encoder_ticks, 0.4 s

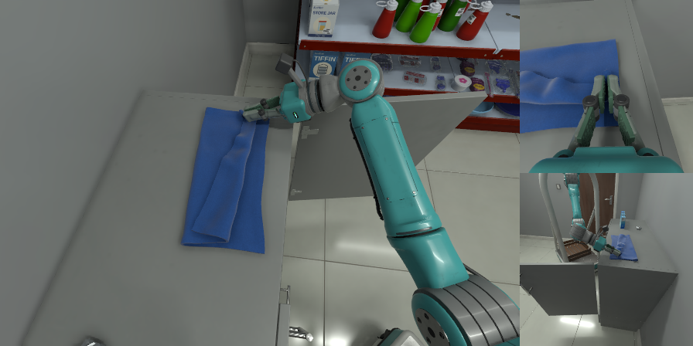R joints 22 40 69 57 -78 118, 1107 -124 932, 65 62 -44, 69 -72 0, 3. Camera 779 86 1369, 39 -26 -88, -61 -79 -4
2302,2507,2828,2698,1159,3392,3

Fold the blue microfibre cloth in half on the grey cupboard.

2304,2502,2837,2694,1162,3396,40
